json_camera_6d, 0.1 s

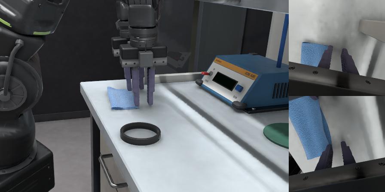R -3 9 864, 0 93 37, 98 -7 17, 24. L -27 -31 981, 7 95 32, 98 -12 15, 24. Camera 316, 4 -94 -33
{"right": {"position": [-0.003, 0.009, 0.864], "rotation": [-0.186, -0.364, 0.913, 0.983, -0.072, 0.172], "gripper": 0.024}, "left": {"position": [-0.027, -0.031, 0.981], "rotation": [-0.183, -0.299, 0.936, 0.981, -0.120, 0.154], "gripper": 0.024}}

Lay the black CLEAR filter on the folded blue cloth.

{"right": {"position": [-0.004, 0.003, 0.860], "rotation": [-0.178, -0.364, 0.914, 0.984, -0.076, 0.161], "gripper": 0.024}, "left": {"position": [-0.030, -0.039, 0.980], "rotation": [-0.184, -0.291, 0.939, 0.981, -0.119, 0.155], "gripper": 0.024}}
